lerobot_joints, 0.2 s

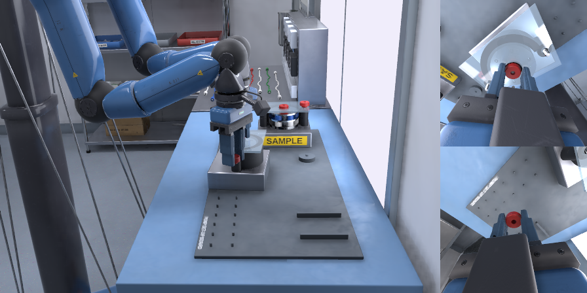R joints 7 6 108 0 -114 -155, 458 -261 159, 0 0 -100, 52 85 0, 28. L joints -34 18 87 0 -105 -19, 464 -45 134, 0 0 -100, -80 -60 0, 31. Torso joints 830. Base. Camera 509 -1213 560, -8 93 -37, 100 6 -5
{"right_j1.pos": 6.7, "right_j2.pos": 6.1, "right_j3.pos": 108.0, "right_j4.pos": 0.1, "right_j5.pos": -114.2, "right_j6.pos": -155.2, "right_grip.pos": 30, "left_j1.pos": -34.0, "left_j2.pos": 17.9, "left_j3.pos": 87.3, "left_j4.pos": 0.1, "left_j5.pos": -105.1, "left_j6.pos": -18.8, "left_grip.pos": 33, "t1.pos": 830.0, "forward.pos": 0.0, "left.pos": 0.0, "turn_left.pos": 0.0}

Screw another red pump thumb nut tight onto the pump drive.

{"right_j1.pos": 6.9, "right_j2.pos": 6.0, "right_j3.pos": 108.0, "right_j4.pos": 0.1, "right_j5.pos": -114.2, "right_j6.pos": -155.3, "right_grip.pos": 20, "left_j1.pos": -34.1, "left_j2.pos": 18.0, "left_j3.pos": 87.2, "left_j4.pos": 0.1, "left_j5.pos": -105.1, "left_j6.pos": -18.7, "left_grip.pos": 33, "t1.pos": 830.1, "forward.pos": 0.0, "left.pos": 0.0, "turn_left.pos": 0.0}
